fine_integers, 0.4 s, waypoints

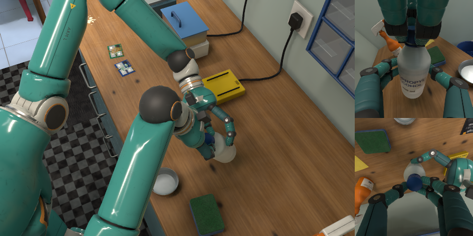R 469 301 205, 31 38 -87, -58 80 14, 18, tips 0 -18 145, 12 21 146, -12 13 145. L 484 330 142, 61 -68 -40, -77 -41 -48, 51, tips 0 34 145, 12 -34 147, -12 -34 147. Camera 542 -120 891, -19 54 -82, 94 33 0
46927,30114,20531,-7759,25693,3935,1780,0,-1835,14463,1151,2055,14568,-1151,1256,14501,48407,33019,14174,19186,-16015,16263,5055,0,3373,14472,1151,-3389,14661,-1152,-3395,14665

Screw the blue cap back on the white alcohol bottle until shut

46868,30131,20529,-7687,25715,4029,383,0,860,13064,1152,-751,13165,-1152,-641,13496,48536,33075,14296,19231,-15830,16486,3624,0,-817,12542,1151,66,13432,-1152,209,13379
